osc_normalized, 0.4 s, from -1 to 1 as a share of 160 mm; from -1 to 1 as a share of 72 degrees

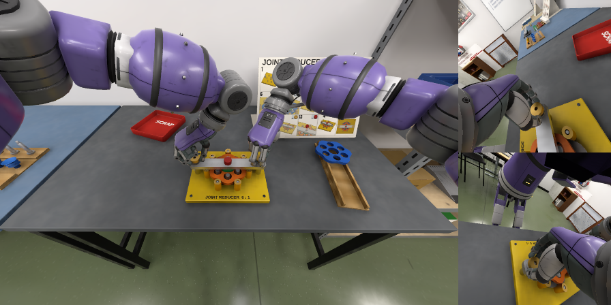R 486 -98 84, 0 0 -100, -79 62 0, 23, tips 14 27 124, 25 62 125, 7 67 126, -11 43 56. L 486 100 85, 0 0 -100, 20 -98 0, 22, tips 13 -28 124, 24 -68 125, 6 -63 124, -10 -43 55. Base. Head 0 45. Camera 181 0 414, 71 0 -71, 0 -100 0

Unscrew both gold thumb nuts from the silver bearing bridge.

[-0.005, -0.004, 0.002, 0.000, 0.000, 0.000, 0.30, -0.001, -0.048, 0.004, 0.000, 0.060, 0.003, 0.001, 0.044, 0.002, 0.000, -0.006, 0.012, 0.000, 0.000, 0.000, 0.000, 0.000, 0.000, 0.30, 0.002, 0.053, 0.002, 0.000, -0.046, 0.001, 0.000, -0.057, 0.004, 0.000, 0.005, 0.018, 0.000, 0.000, 0.000, 0.000, 0.000]
